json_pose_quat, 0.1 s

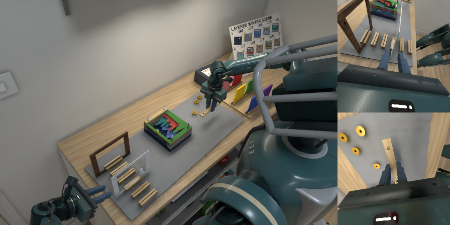R 447 -281 892, 0 1 -100, -100 3 0, 17. L 448 324 903, -2 -88 -48, -100 3 -1, 24. Base. Camera 9 515 1694, 48 -55 -69, -73 -68 3
{"right": {"position": [0.447, -0.281, 0.892], "rotation": [0.004, -0.695, 0.719, 0.002], "gripper": 0.017}, "left": {"position": [0.448, 0.324, 0.903], "rotation": [0.364, 0.598, -0.618, 0.358], "gripper": 0.024}, "base": [0.000, 0.000, 0.000]}

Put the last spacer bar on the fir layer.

{"right": {"position": [0.449, -0.255, 0.915], "rotation": [0.003, -0.695, 0.719, 0.003], "gripper": 0.000}}
